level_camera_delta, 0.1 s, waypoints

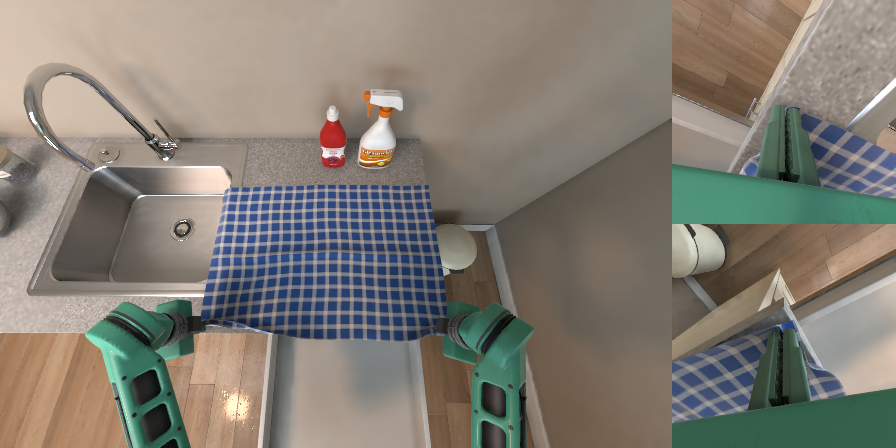R 264 678 -22, 0 100 0, -26 0 -97, 2. L -340 680 -18, 0 100 1, -26 -1 97, 3. Base. Head 0 69. Camera 847, 0 93 36, 100 0 0

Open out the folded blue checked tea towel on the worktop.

R500497499500500500538 L500497499500500500537 B501500500 E498500
